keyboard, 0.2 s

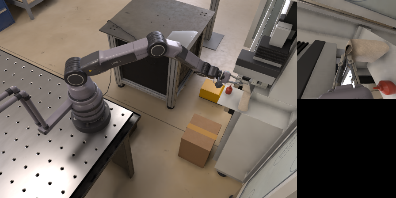R 433 807 739, 93 17 -31, -29 87 -39, 2. Camera 1043, -1 78 63, 100 1 0

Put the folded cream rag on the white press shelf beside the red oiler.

> a1 f6 w4 i1 x2
